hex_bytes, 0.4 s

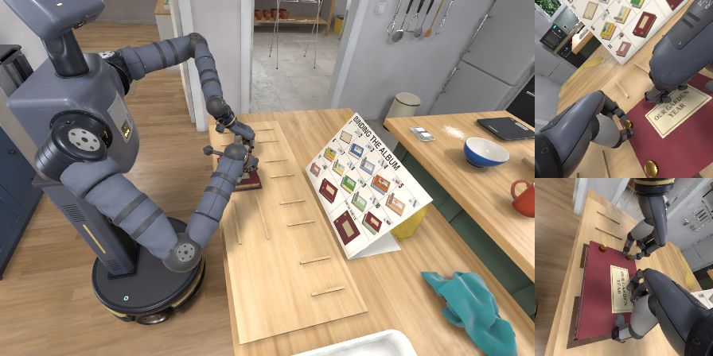R -45 691 696, 0 100 1, 26 -1 97, 32, tips 15 15 108, 16 79 109, 6 44 75, -10 40 66, -21 39 60. L -44 672 821, 0 100 0, -100 0 -7, 4, tips 15 -33 125, 16 -61 126, 6 -44 63, -10 -41 57, -22 -42 51. Base. Camera 725, 5 71 71, 100 -7 0

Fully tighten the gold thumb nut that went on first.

800800800800800800A5E8008008008008008008008008008008008008008008008098017F58047F88C8FFF80080080080280E7FA8008008008027F47F8800800800800800800
